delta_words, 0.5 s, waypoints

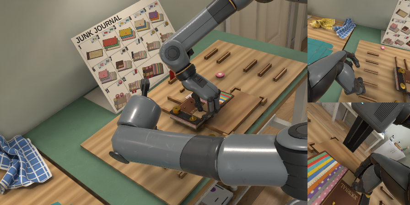R 69 721 863, -2 100 -1, 81 1 -58, 16, tips 17 20 122, 24 51 123, 6 55 124, -13 50 120. L -106 638 674, 42 78 47, 91 -39 -17, 18, tips 17 -22 107, 26 -70 109, 6 -44 75, -13 -40 67. Base. Camera 1581, -9 61 79, 99 14 0

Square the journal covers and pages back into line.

R right 3 up 1 near 1 tipnear 1 tipright 1 open 48t500484501i503535501m500531501r497535501 L left 1 down 1 open 1t500500500i500500500m500500499r500500500 B500500500
